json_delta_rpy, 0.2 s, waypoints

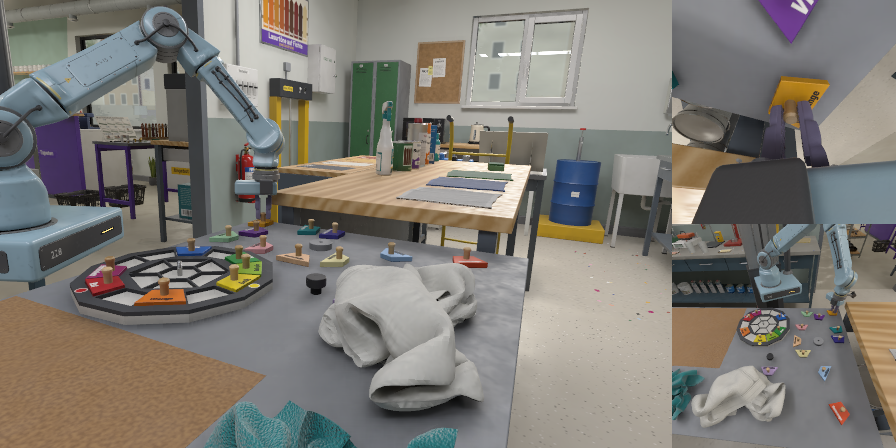R 530 272 31, -1 0 -100, -98 -19 1, 14. Base. Camera 734 -825 268, -2 97 -23, 100 3 3

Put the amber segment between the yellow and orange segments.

{"arm": {"position": {"x": 0.3, "y": -0.4, "z": 20.8}, "rotation": {"roll": 0.0, "pitch": 0.0, "yaw": 1.0}, "grip": 0.14}}
